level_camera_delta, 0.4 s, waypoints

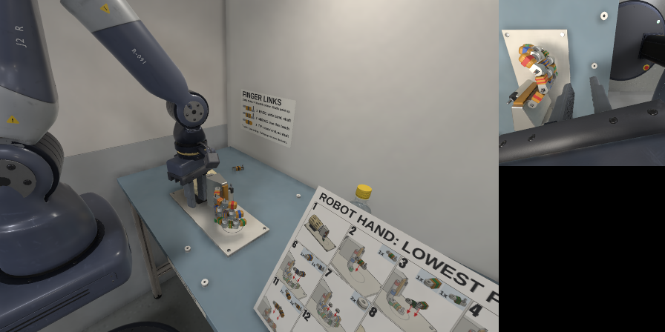R -120 331 461, 1 100 0, -54 0 -84, 27. Base. Camera 500, 1 46 89, 100 -3 0

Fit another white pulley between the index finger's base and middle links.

R468607487501558500500 B500500500
